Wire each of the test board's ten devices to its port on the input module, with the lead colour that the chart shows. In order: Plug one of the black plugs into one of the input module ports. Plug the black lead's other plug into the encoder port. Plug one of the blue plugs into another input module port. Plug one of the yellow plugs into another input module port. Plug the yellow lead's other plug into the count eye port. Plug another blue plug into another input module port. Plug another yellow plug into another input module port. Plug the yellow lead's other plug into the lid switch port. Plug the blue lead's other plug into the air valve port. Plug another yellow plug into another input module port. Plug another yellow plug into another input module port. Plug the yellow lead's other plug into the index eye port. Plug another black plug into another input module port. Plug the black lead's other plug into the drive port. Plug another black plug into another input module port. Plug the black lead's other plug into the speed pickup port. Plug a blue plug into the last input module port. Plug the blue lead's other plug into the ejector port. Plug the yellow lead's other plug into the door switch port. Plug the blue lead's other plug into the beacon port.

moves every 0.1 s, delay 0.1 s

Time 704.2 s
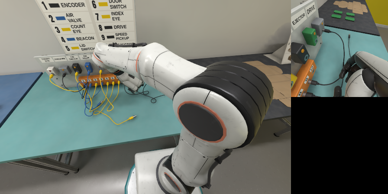C549 R476621375474589539596529497012t524542655i525590656m509562605r486557594l470555585e528534272 E492549

R534500470499513497500
R539503475498514497500
R541504478498514497500
R543503480498514497500
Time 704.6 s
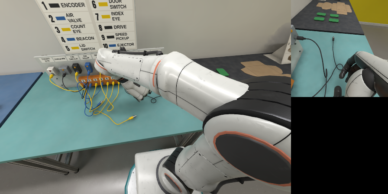C549 R492620361485589543594526478012t524542655i525590656m509562605r486557594l470555585e538533261 E492549

R544502481498515496500
R543503485498516496500
R541504491498517497500
R538504499498517498500
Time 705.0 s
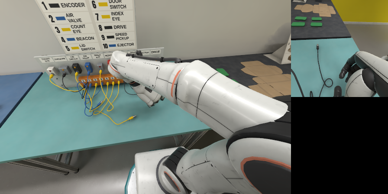C549 R511622353498590543587523457012t524542655i525590656m509562605r486557594l470555585e541534256 E492549

R534503505498517498500
R532503509499518498500
R532503510499518498500
R534503509499517498500
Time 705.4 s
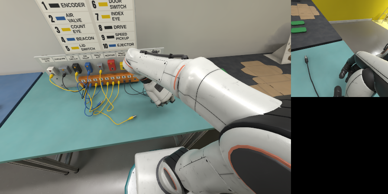C549 R526623356510591540574521436012t524542655i525590656m509562605r486557594l470555585e537533260 E492549

R534502509499517498500
R535502509499517498500
R534502510500516498500
R532504513500517499500
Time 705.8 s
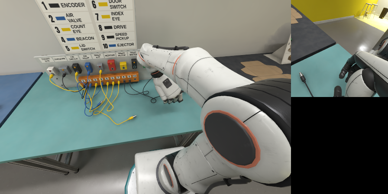C549 R542624359521592535555518419012t524542655i525590656m509562605r486557594l470555585e534533268 E492549

R531506518500517499500
R528510526500516498500
R525514532500516499500
R523517537500516499500
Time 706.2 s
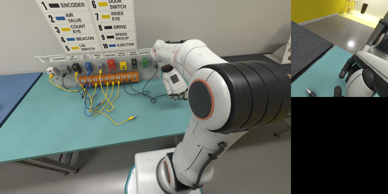C549 R555628369530592527533517407012t524542655i525590656m509562605r486557594l470555585e532536286 E492549

R522516537501515499500
R517513530501512499500
R511509520502508500500
R506504510
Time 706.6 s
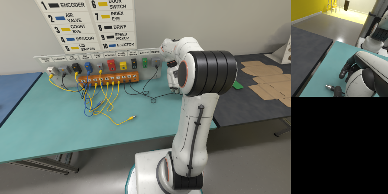C549 R564634383535592519512516402012t524542655i525590656m509562605r486557594l470555585e534543305 E492549

hold
hold
hold
hold
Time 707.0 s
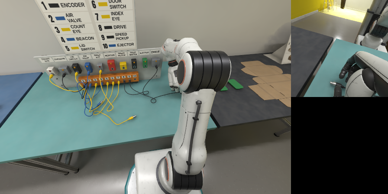C549 R565635384535591520510518402012t524542655i525590656m509562605r486557594l470555585e534543305 E492549

R500499499500500500500
R500501499
R499505498
R499509497499499499500
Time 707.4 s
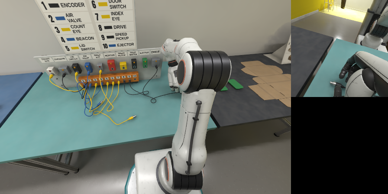C549 R564636384535591520510518402012t524542655i525590656m509562605r486557594l470555585e534543305 E492549

R500511496
R500512496499499500500
R500510497
R499505499500499500500
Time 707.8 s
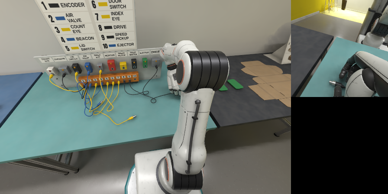C549 R564641383536591519512516402012t524542655i525590656m509562605r486557594l470555585e534544306 E492549

R499501499
hold
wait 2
R500500499
R500501499
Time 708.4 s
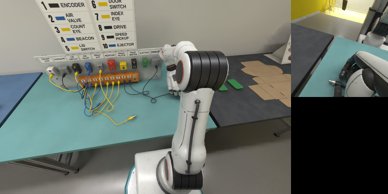C549 R564642383536591519512516402012t524542655i525590656m509562605r486557594l470555585e534544306 E492549

R500501499
R500501499
R500502499
R500502500
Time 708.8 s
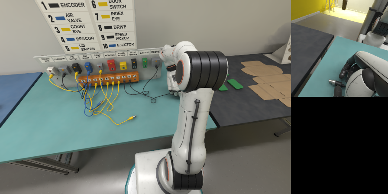C549 R564643383536591519512516402012t524542655i525590656m509562605r486557594l470555585e534544306 E492549

R500502500
R500499499
Ri499501501
hold
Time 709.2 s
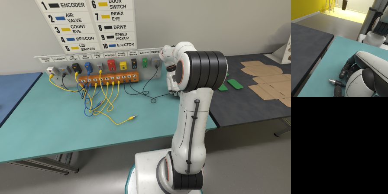C549 R564643383536591519512516402012t524542655i525590656m509562605r486557594l470555585e534544307 E492549

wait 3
Rt500505500i501495500
R501500500
hold
Rt500503500i500495500
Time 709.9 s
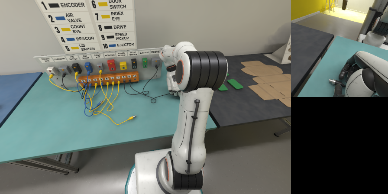C549 R564643383536591519512516402006t525547655i526586656m509562605r486557594l470555585e534544307 E492549

R500499499
Rt500502500i500495500
Rt500503500i501495500
Rt500504500i501495500
